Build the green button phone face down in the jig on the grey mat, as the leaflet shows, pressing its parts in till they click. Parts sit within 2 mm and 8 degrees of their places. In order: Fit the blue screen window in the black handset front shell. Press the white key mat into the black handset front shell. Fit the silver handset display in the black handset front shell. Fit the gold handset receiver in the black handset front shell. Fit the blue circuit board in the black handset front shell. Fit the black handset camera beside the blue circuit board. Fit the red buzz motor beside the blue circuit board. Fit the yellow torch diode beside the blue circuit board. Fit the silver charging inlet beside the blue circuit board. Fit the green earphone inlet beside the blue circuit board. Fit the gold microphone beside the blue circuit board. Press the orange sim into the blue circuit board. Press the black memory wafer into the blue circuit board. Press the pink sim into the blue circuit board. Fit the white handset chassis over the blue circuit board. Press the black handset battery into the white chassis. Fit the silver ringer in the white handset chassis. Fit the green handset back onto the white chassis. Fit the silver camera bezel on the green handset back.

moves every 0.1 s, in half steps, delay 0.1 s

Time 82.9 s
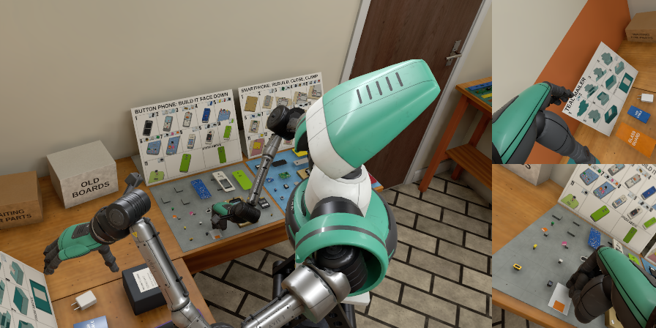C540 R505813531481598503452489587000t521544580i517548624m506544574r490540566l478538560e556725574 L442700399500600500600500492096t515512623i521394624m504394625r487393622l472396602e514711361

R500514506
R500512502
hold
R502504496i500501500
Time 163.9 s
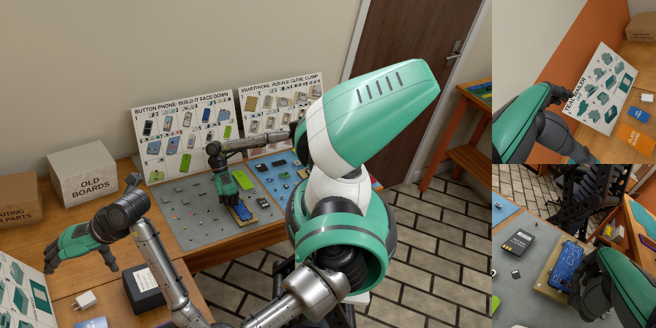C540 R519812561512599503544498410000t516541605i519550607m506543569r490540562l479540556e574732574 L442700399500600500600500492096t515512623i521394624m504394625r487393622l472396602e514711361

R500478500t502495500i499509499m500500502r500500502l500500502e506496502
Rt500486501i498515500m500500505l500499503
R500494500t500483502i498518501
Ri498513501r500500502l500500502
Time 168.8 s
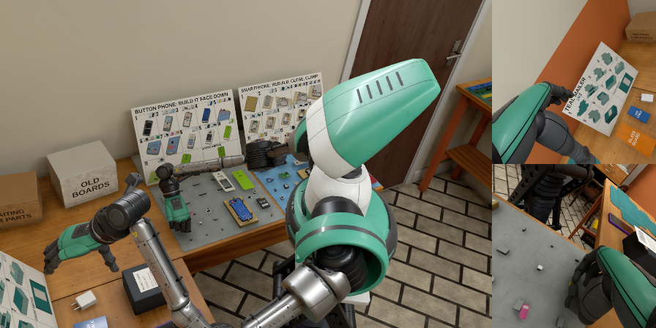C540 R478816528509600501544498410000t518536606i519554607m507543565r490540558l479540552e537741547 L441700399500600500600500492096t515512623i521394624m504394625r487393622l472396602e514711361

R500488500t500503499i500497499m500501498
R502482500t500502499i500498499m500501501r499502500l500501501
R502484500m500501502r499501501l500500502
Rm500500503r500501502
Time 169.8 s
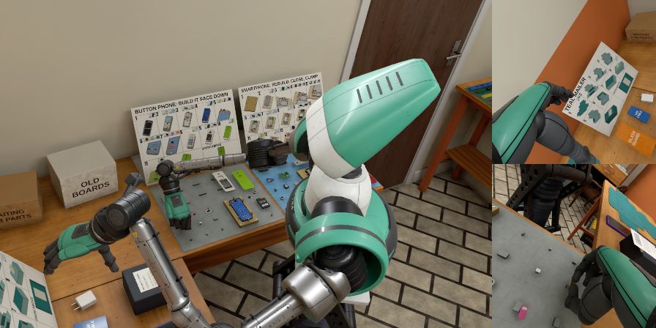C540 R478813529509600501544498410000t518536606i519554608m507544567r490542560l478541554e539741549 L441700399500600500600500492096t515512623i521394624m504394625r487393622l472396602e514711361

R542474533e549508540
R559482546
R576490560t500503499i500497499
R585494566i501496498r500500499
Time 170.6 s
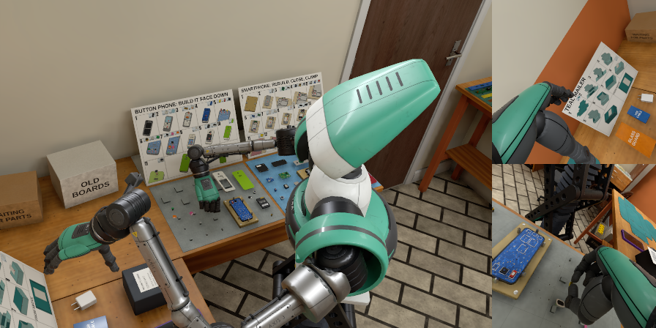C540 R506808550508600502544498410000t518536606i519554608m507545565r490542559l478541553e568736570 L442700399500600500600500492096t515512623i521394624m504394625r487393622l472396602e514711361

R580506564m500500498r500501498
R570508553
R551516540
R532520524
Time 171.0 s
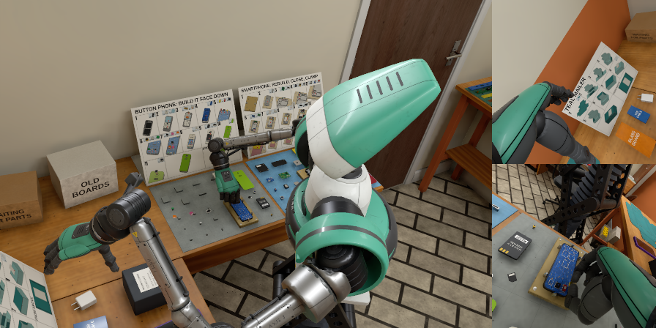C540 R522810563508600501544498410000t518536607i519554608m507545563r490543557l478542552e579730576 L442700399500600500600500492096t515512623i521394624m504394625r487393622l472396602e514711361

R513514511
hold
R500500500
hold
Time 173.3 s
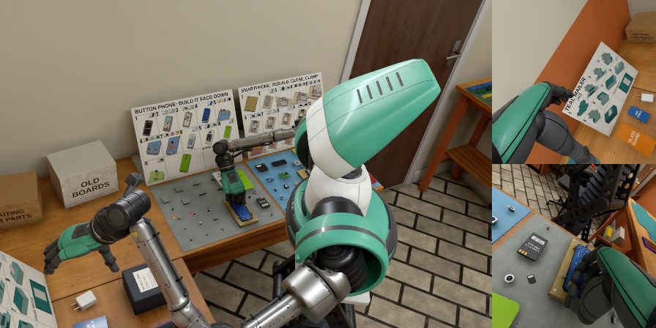C540 R524814565509600502545498411000t518536607i519554608m507545563r490543557l478542552e578731575 L442700399500600500600500492096t515512623i521394624m504394625r487393622l472396602e514711361

R502504500
R500504500
R500502500
R500500500t500504498i500497499l500500499
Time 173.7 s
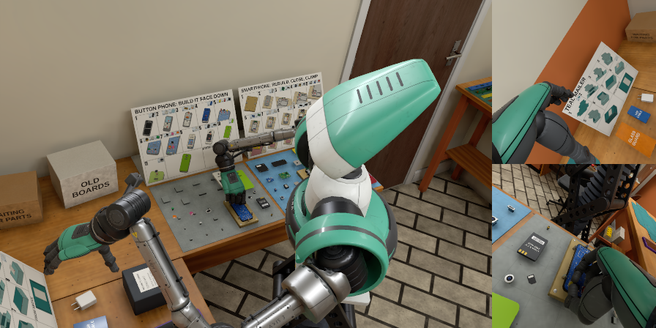C540 R524814565509600503545498411000t518536606i519554607m507545563r490543557l478542552e578731575 L442700399500600500600500492096t515512623i521394624m504394625r487393622l472396602e514711361

Rt500501499i500499499l500500499
Rt500499500i500501500l500500501
R500500500t500498500l500500501
Rt500497500i500502500
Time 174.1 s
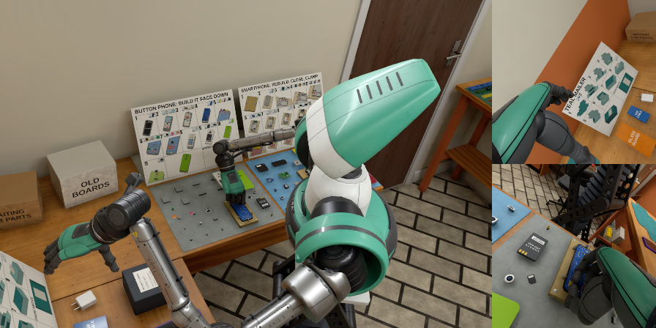C540 R524814565509600502545498411000t518535606i519554607m507545563r490543556l478542552e578731575 L442700399500600500600500492096t515512623i521394624m504394625r487393622l472396602e514711361

Rt500496500i500505500m500500501r500499501
Rt500498500i499506500m500499505r500498503l501498503
Rt500500501m500498507r500499503l501499503
Rt500501500m499499507r500498506l501498505
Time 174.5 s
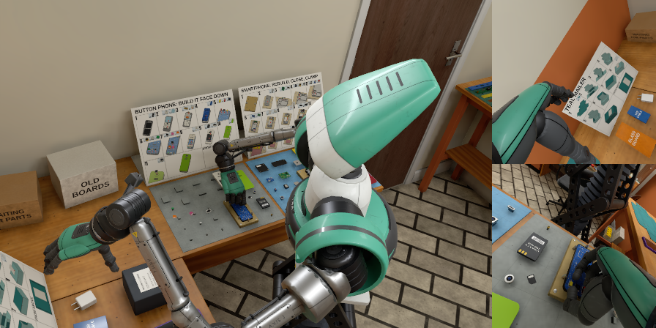C540 R524814565509600502545498411005t518532606i519560607m507543568r490542559l478540554e578731575 L442700399500600500600500492096t515512623i521394624m504394625r487393622l472396602e514711361

R500496500m499500506r500499505
R500494500r500499505l500499504
R500490500r500500502l500500502
R500488500r500500502l500500502
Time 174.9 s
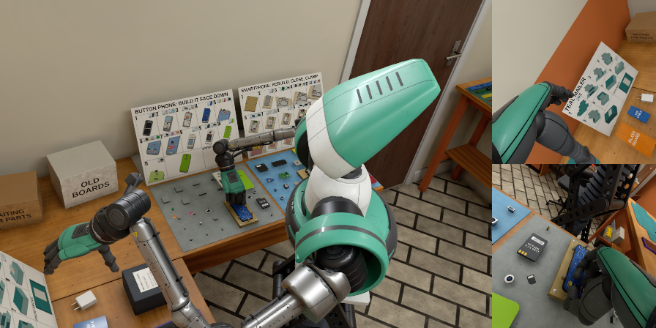C540 R524813565509600502545498411004t518533606i518561608m506543573r490541565l478539559e579730575 L442700399500600500600500492096t515512623i521394624m504394625r487393622l472396602e514711361

Rm500500501
hold
hold
R502494500500502496500t499505500i500495500
R502490500502502494500
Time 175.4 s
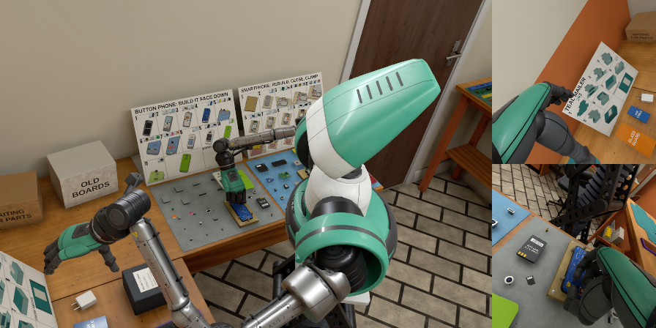C540 R524812565510600502545498411004t518533606i518561608m506543574r490541566l478539560e579729576 L442700399500600500600500492096t515512623i521394624m504394625r487393622l472396602e514711361

R500496502t500504500
R500506502i500495500
R500510500
R500510498t500501500i501495500
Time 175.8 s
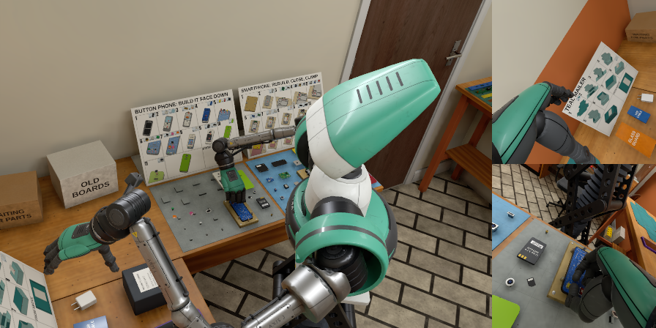C540 R525812565512599503544498410000t518538606i519555608m506543574r490541566l478539560e578730575 L442700399500600500600500492096t515512623i521394624m504394625r487393622l472396602e514711361

R500508498t500502500
R500506500t500503500
R500506500t500504500
R502506500t500499500i500499499
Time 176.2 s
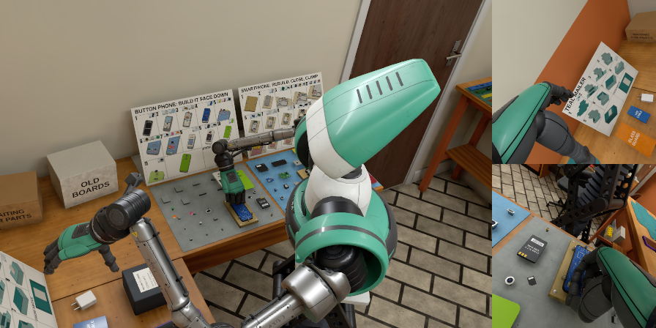C540 R524813565512599503544498410000t518539606i519552608m506543574r490541566l478539560e578731575 L442700399500600500600500492096t515512623i521394624m504394625r487393622l472396602e514711361

Rt501504497i501494497m500500499r500500499l501500499
Rt501510494i502489493m500500497r500500497l501500497
R500498500t502516490i503484489
R500492500m500500497r500500497l501500497
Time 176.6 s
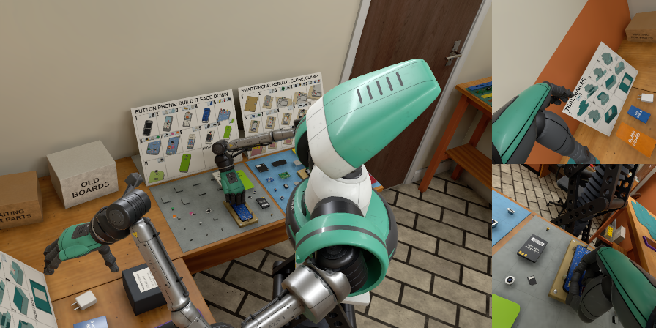C540 R525814565512599503544498410000t518540606i520550607m506543572r490541564l479539558e578731575 L442700399500600500600500492096t515512623i521394624m504394625r487393622l472396602e514711361

R500488500t503516490m500500497r500500497l501500497
R500484500i503486490l500500498
R500480500t502509495i502494494m500500499r499500500l500501500
R500478500t500496500i499509499m500500502r500500502l500500502
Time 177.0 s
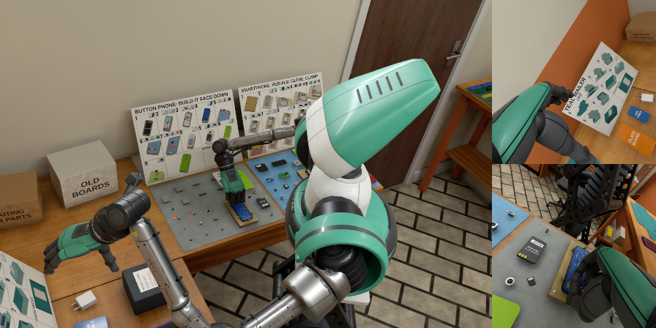C540 R524811565512599503544498410000t517540606i520550607m506543569r490540561l479539555e578729576 L442700399500600500600500492096t515512623i521394624m504394625r487393622l472396602e514711361

R500484500t499486501i498515500r500499503
Rt499484502i498518502m500500502r500499503l500500502
Rt499489500i498513502m500500502r500500502l500500502
Rt500494500m500500502r500500502
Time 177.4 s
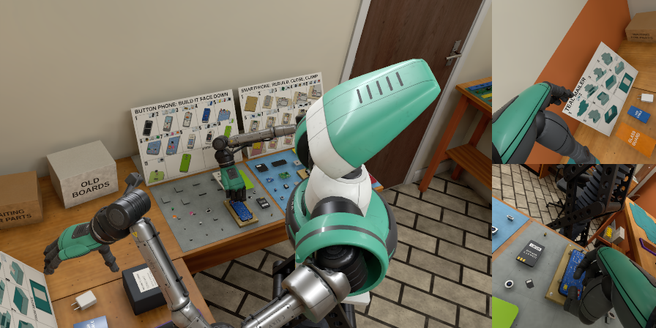C540 R524809565512599503544498410012t517527607i518566608m506543571r490539564l479539557e579728577 L442700399500600500600500492096t515512623i521394624m504394625r487393622l472396602e514711361

Rm500500503l500500502
R500500500500502500500t501503500i501497500r500500501
R498500498500508500500t501505500i501495500
R492498495498516500500i501495500
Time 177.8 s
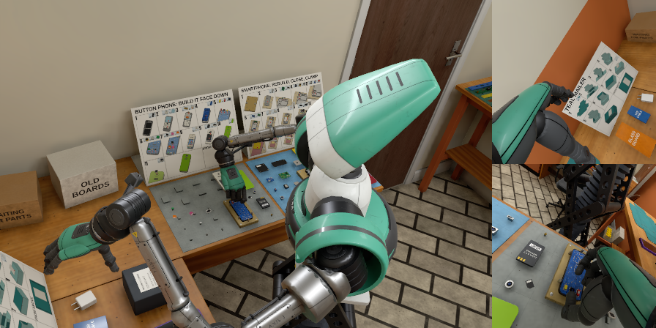C540 R524809565512599503543498410015t517526606i517568608m506543574r490540566l479539559e579728577 L442700399500600500600500492096t515512623i521394624m504394625r487393622l472396602e514711361

R485498489498526502500t500503500i500495500e510508495
R477498484500536504500i500495500
R474500478500540504500t500501500
R470500476500540504500t500502500i500498500
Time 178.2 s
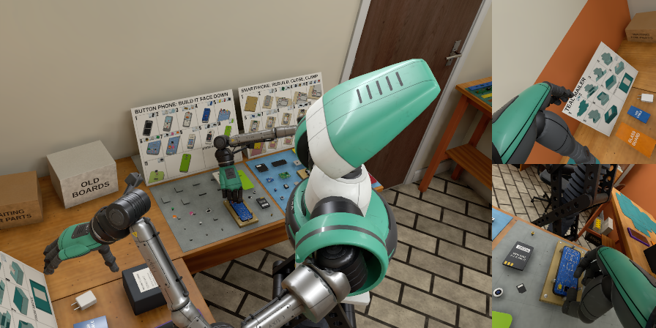C540 R521808562511599500524498403008t517530606i518562608m506543574r490540566l479539559e581729576 L442700399500600500600500492096t515512623i521394624m504394625r487393622l472396602e514711361

R468500474500538504500t500501500
R468500474500538506500t500502499i500497499m500500499r500501500
R468502474500540506500t500501500i500500499m500501500
R468502474500540504500t500501500
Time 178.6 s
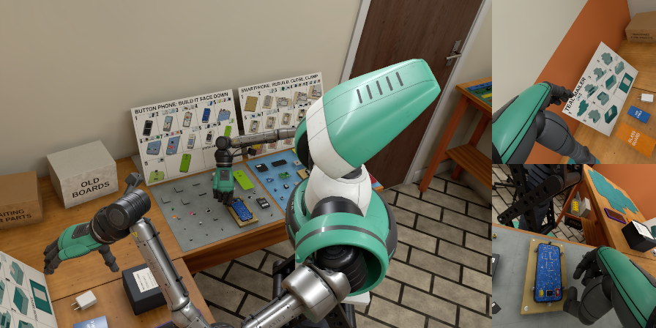C540 R514809557508600497496497400005t517532606i518560608m506543574r490540566l479539559e584731575 L441700399500600500600500492096t515512623i521394624m504394625r487393622l472396602e514711361

R468502474500540504500i500501500m500500501
R468502474500540504500t500501500e521514488
R470502474502540504500
R470500474502538504500
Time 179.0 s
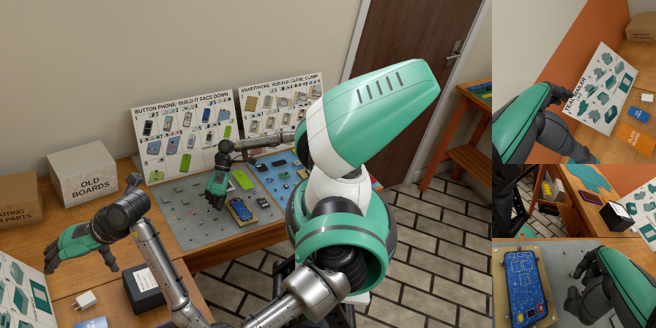C540 R507809551505600495468497405004t517533606i518561608m506543574r490541566l479539559e587733573 L442700399500600500600500492096t515512623i521394624m504394625r487393622l472396602e514711361

R468500472502538506500
R468500474502540506500
R470500474504540504500
R470502474504538502500
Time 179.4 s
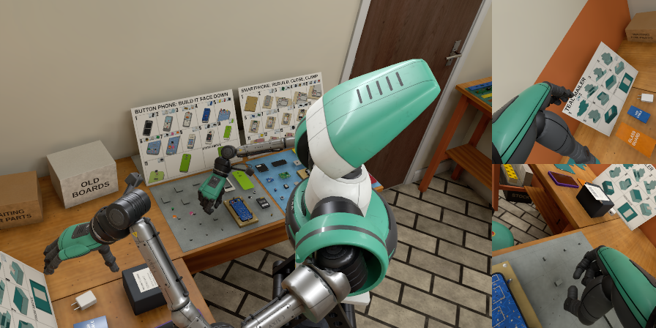C540 R501809546501600496443497418004t517533606i518561608m506543574r490541566l479539559e590735571 L442700399500600500600500492096t515512623i521394624m504394625r487393622l472396602e514711361

R470502472502538504500
R470502474502540504500e509522481
R474504474504540502500
R478506478504538502500
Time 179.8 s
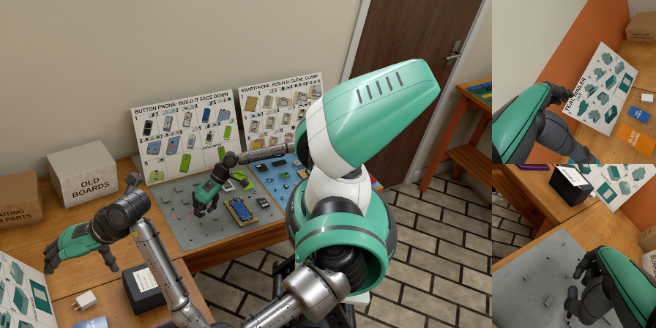C540 R494810540498600498422497437004t517533606i518561608m506543574r490541566l479539559e592739568 L442700399500600500600500492096t515512623i521394624m504394625r487393622l472396602e514711361

R483512485504532502500
R491518489502524502500
R496514496
hold
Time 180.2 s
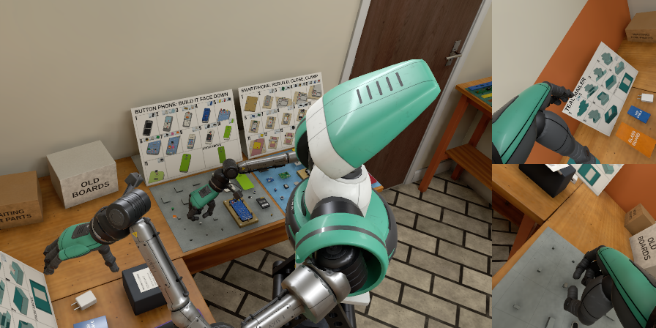C540 R491813537497600500411497454004t517533606i518561608m506543574r490541566l479539559e593743563 L442700399500600500600500492096t515512623i521394624m504394625r487393622l472396602e514711361

hold
R500500500
R500502500
R502512500502500500500
R502522498
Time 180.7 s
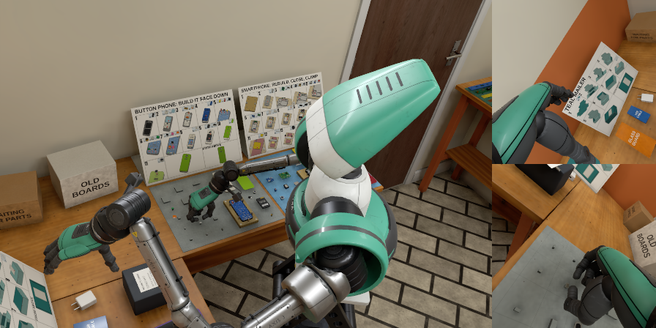C540 R491813537497600500411497454004t517533606i518561608m506543574r490541566l479539559e593744562 L442700399500600500600500492096t515512623i521394624m504394625r487393622l472396602e514711361

R502520498
R500512500
hold
R500500500
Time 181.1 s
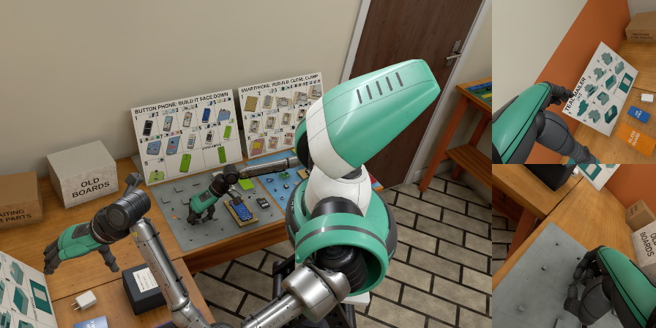C540 R492817537497600501411498454004t517533606i518561608m506543574r490541566l479539559e593745561 L442700399500600500600500492096t515512623i521394624m504394625r487393622l472396602e514711361

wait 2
Rt500502500i500498500
Rt500504500i500495500
Rt500504500
Ri501495500
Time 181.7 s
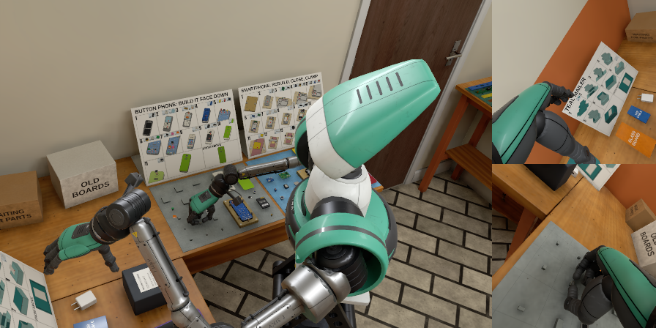C540 R492817537497600501411498454000t517536606i518558608m506543574r490541566l479539559e593745561 L442700399500600500600500492096t515512623i521394624m504394625r487393622l472396602e514711361

Rt500502500i501495500
Ri501495500
Rt500499499i500499499
Rt500502497i500497497m500500497r500500498l500500498
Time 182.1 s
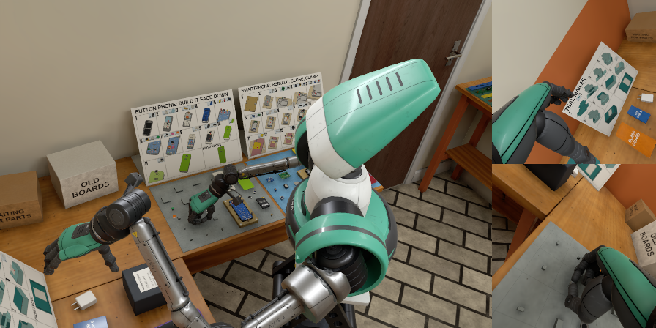C540 R491817537497600501411498454000t518536607i519555609m506543574r490541566l479539559e593745561 L442700399500600500600500492096t515512623i521394624m504394625r487393622l472396602e514711361

Rt501503497r500500497l501500497
Rt501505498i501495498m500500497
Rm500500497r500500497l501501497
R500498500m500500497r500500497
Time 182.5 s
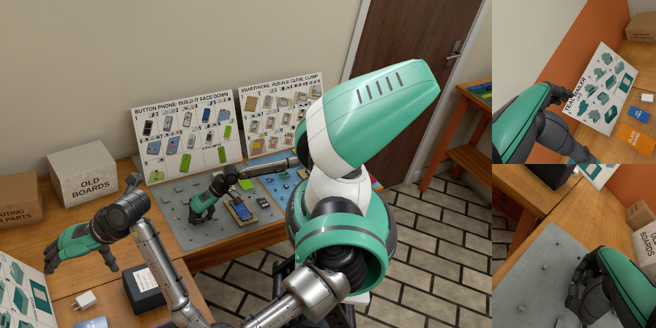C540 R492817537497600501411498454000t518536606i519554608m506543571r490540563l479539557e593745561 L442700399500600500600500492096t515512623i521394624m504394625r487393622l472396602e514711361

R500496500m500500497l500500498
R500494500m500500497r500500497l500500498
R500490500
R500486500m500500497r500501497l500501498
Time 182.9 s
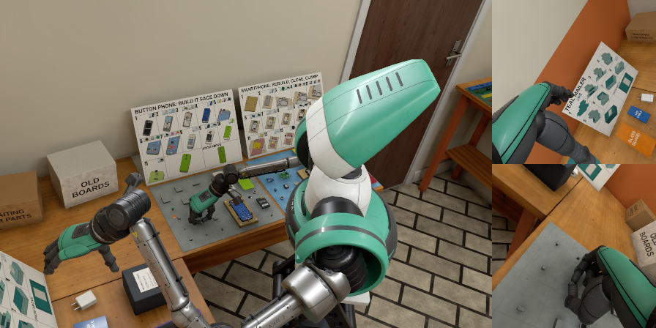C540 R492816537497600501411498454000t518536606i519554608m506543567r490540559l479540554e593744561 L442700399500600500600500492096t515512623i521394624m504394625r487393622l472396602e514711361

R500482500
R500486498m500500497l500501498
Rm500501498r499501499
hold
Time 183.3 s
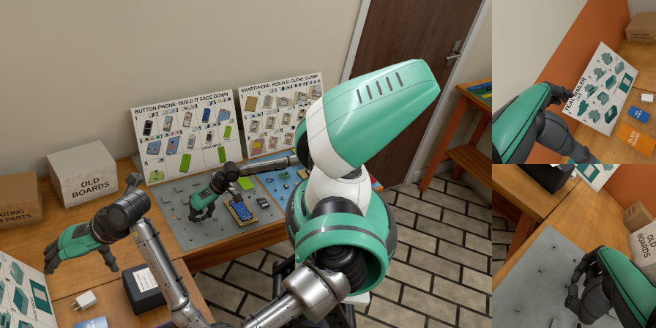C540 R492813537497600501411498454000t518536607i519554608m506544564r490541557l479541552e594744562 L442700399500600500600500492096t515512623i521394624m504394625r487393622l472396602e514711361

hold
R510488503500502502500m500501499r500501499e517500493
R524476504e533500488
R548476508e551486494
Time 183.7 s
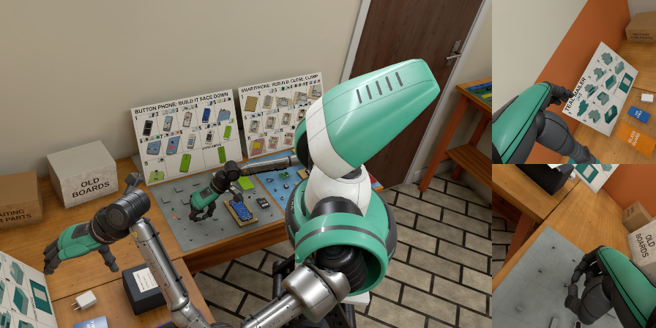C540 R494811538496600501411497455000t518536607i519554608m506545563r490542556l478541551e597744561 L441700399500600500600500492096t515512623i521394624m504394625r487393622l472396602e514711361

R565484511
R583492514500502500500
R595498515
R601502515e586454482
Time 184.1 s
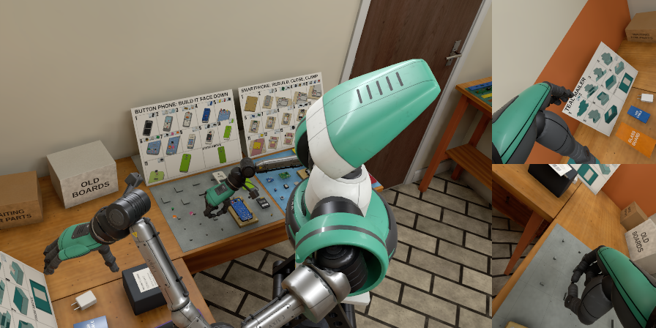C540 R510809541496600501410497456000t518536607i519554608m506545562r490543556l478541551e612736560 L442700399500600500600500492096t515512623i521394624m504394625r487393622l472396602e514711361

R599502515e585460464
R591506515500502498500e576474447
R577508514e565486439
R557516510e542500445
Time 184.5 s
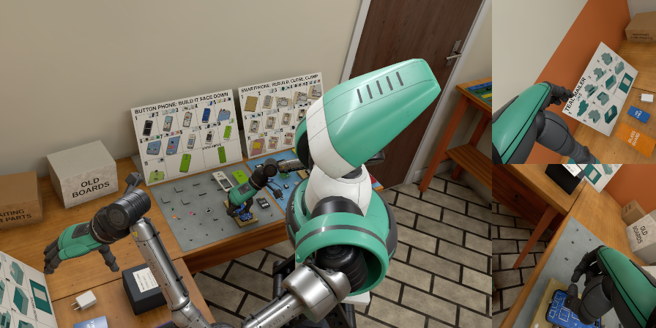C540 R528810544496600501410497457000t518536607i519554608m506545562r490543556l478541551e628730551 L442700399500600500600500492096t515512623i521394624m504394625r487393622l472396602e514711361

R536520507e523504466
R516516503e507502486
Re502500496
hold
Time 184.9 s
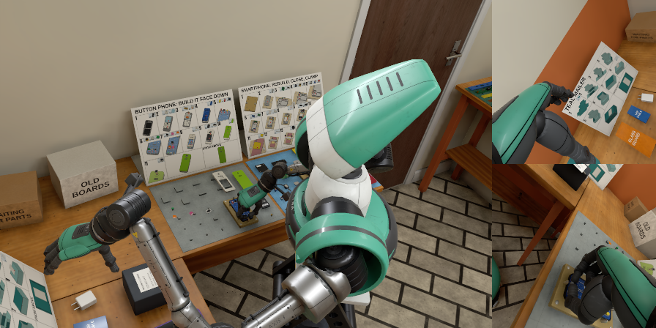C540 R533812545496600501410497457000t518536607i519554608m506545562r490543556l478541551e631731546 L442700399500600500600500492096t515512623i521394624m504394625r487393622l472396602e514711361

hold
R500498500500502500500
hold
R498502502500500500500
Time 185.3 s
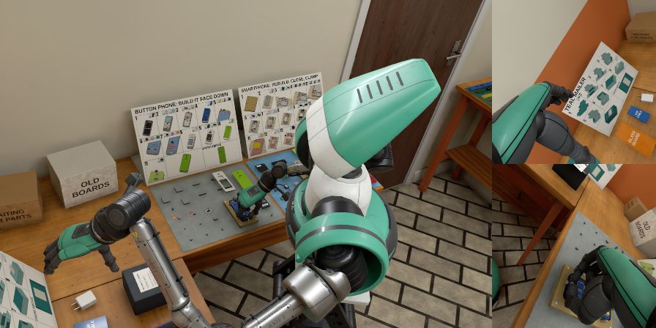C540 R533812545496600501409497458000t518536607i519554608m506545562r490543556l478541551e631731546 L442700399500600500600500492096t515512623i521394624m504394625r487393622l472396602e514711361

R498506504500498500500
hold
hold
hold
